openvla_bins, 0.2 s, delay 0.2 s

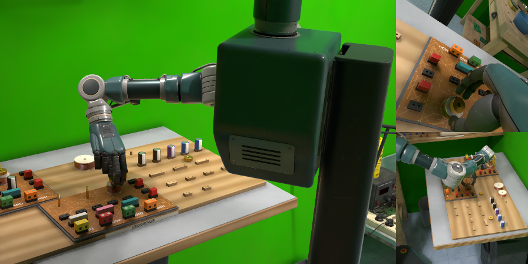R -209 112 1478, -4 93 36, 44 34 -83, 35, tips 15 22 124, 24 72 125, 6 71 125, -10 40 66, -21 39 60. Base. Camera 705, 4 -93 -36

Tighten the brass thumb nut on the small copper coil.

128 129 128 128 133 130 67 128 130 128 128 126 128 128 126 128 128 128 128 128 128 128 128 128 128
